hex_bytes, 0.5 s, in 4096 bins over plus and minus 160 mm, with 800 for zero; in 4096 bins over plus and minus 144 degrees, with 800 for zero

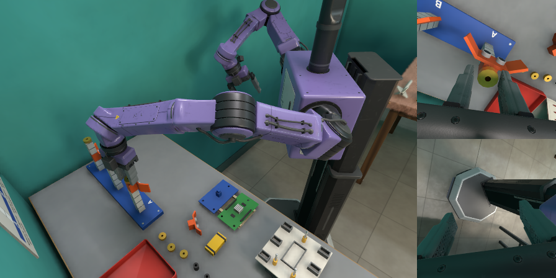R 148 566 983, 49 87 -4, 84 -48 -25, 94. L -284 570 508, 0 100 0, 89 0 -46, 38. Base. Camera 758, -4 64 77, 100 6 0

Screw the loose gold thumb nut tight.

8008008008008008000008018047F77FF8045D5FFA800800800
